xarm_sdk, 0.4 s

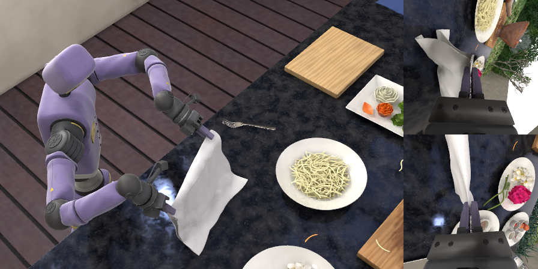R 356 -372 209, 49 11 -86, 82 -39 42, 2. L 474 -105 205, 72 -34 -60, 55 -25 80, 2. Camera 503 -1168 1440, -3 66 -75, 100 -3 -6
right.set_servo_cartesian([355.5, -372.1, 208.6, 154.1, -16.3, 72.5])
right.set_gripper_position(27)
left.set_servo_cartesian([474.0, -104.6, 205.2, 127.0, 0.3, 65.0])
left.set_gripper_position(28)

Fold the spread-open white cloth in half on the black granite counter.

right.set_servo_cartesian([297.5, -345.0, 145.3, 163.1, -17.3, 70.0])
right.set_gripper_position(0)
left.set_servo_cartesian([416.7, -77.8, 143.4, 140.8, 0.0, 65.0])
left.set_gripper_position(8)
